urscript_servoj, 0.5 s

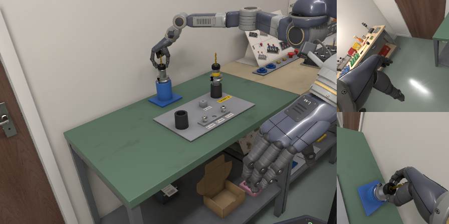R joints 75 91 -89 45 92 -55 -3, 523 -671 195, 0 0 -100, 89 -45 0, 34, tips 15 20 124, 24 69 125, 5 68 125, -10 43 56, -22 42 51. L joints 44 70 -27 98 46 -116 13, 504 318 328, 0 0 -100, -100 0 0, 96, tips 15 12 123, 21 -106 124, 4 -106 125, -13 -107 122, -28 -104 102. Torso joints 628. Base. Camera 743 647 660, -15 -86 -48, -97 22 -9
servoj([1.3016, 1.5926, -1.5513, 0.7918, 1.6073, -0.9528, -0.0497]) # right
rq_move(166) # right
set_thumb([0.015, 0.020, 0.124]) # right
set_index([0.024, 0.069, 0.125]) # right
set_middle([0.005, 0.068, 0.125]) # right
set_ring([-0.010, 0.043, 0.056]) # right
set_little([-0.022, 0.042, 0.051]) # right
servoj([0.7732, 1.2217, -0.4787, 1.7108, 0.8073, -2.0191, 0.2333]) # left
rq_move(0) # left
set_thumb([0.015, 0.012, 0.123]) # left
set_index([0.021, -0.106, 0.124]) # left
set_middle([0.004, -0.106, 0.125]) # left
set_ring([-0.013, -0.107, 0.122]) # left
set_little([-0.028, -0.104, 0.102]) # left
set_torso([0.628])
set_base([0.000, 0.000, 0.0000])

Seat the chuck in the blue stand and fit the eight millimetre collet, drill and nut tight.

servoj([1.2087, 1.6682, -1.7254, 0.8848, 1.2459, -1.0776, 0.9266]) # right
rq_move(206) # right
set_thumb([0.017, 0.041, 0.119]) # right
set_index([0.023, 0.058, 0.123]) # right
set_middle([0.006, 0.058, 0.122]) # right
set_ring([-0.011, 0.043, 0.056]) # right
set_little([-0.021, 0.041, 0.052]) # right
servoj([0.7745, 1.2143, -0.4821, 1.7139, 0.8040, -2.0148, 0.2321]) # left
set_torso([0.631])
set_base([0.000, 0.000, 0.0001])
